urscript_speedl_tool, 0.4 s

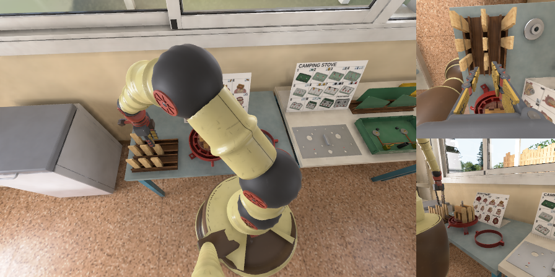R -275 750 390, 0 100 0, -7 0 100, 32. Base. Camera 1706, 0 88 47, 100 0 0

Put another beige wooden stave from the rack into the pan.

speedl(in_tool([0.002, 0.003, 0.043, 0.00, 0.00, 0.00]), a=5)
rq_move(193)
set_base([0.000, 0.000, 0.000])
